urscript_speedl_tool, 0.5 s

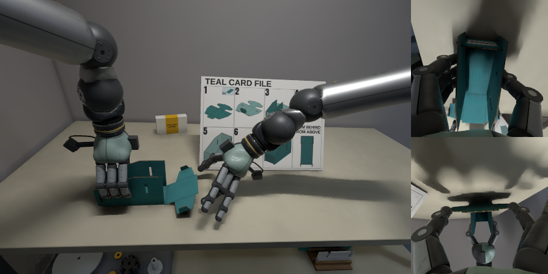R 17 364 371, -70 71 -7, 10 0 -100, 99, tips 0 -59 145, 23 103 129, 0 58 147, -23 103 129. L -193 355 352, 0 100 -1, -11 1 99, 59, tips 0 38 144, 23 -38 147, 0 -38 147, -23 -39 147. Base. Camera 409, 3 52 86, 100 -6 0

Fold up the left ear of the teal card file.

speedl(in_tool([0.009, 0.001, 0.015, 0.00, 0.00, 0.00]), a=5) # right
rq_move(53) # right
set_thumb([0.000, 0.000, 0.000]) # right
set_index([0.000, 0.000, 0.000]) # right
set_middle([0.000, 0.000, 0.000]) # right
set_ring([0.000, 0.000, 0.000]) # right
speedl(in_tool([0.000, 0.000, 0.000, 0.00, 0.00, 0.00]), a=5) # left
rq_move(166) # left
set_thumb([0.000, 0.000, 0.000]) # left
set_index([0.000, 0.000, 0.000]) # left
set_middle([0.000, 0.000, 0.000]) # left
set_ring([0.000, 0.000, 0.000]) # left
set_base([0.000, 0.000, 0.000])
